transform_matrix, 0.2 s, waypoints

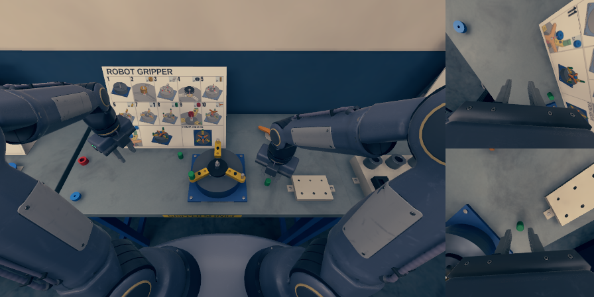R 350 -157 61, 0 0 -100, -51 -86 0, 35. L 398 307 122, 0 0 -100, 86 -50 0, 35. Base. Head 0 54. Camera 45 0 645, 58 0 -81, 0 -100 0
right matrix: 0.862 -0.508 0.003 0.350 -0.508 -0.862 0.001 -0.157 0.002 -0.002 -1.000 0.061; gripper: 0.035
left matrix: 0.502 0.865 -0.001 0.398 0.865 -0.502 0.000 0.307 0.000 -0.001 -1.000 0.122; gripper: 0.035
base: 0.000 0.000 0.000
head: -0.002 0.950

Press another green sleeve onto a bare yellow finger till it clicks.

right matrix: 0.864 -0.504 0.003 0.349 -0.504 -0.864 0.001 -0.158 0.002 -0.002 -1.000 0.046
left matrix: 0.503 0.865 0.000 0.398 0.865 -0.503 0.000 0.307 0.000 -0.001 -1.000 0.122
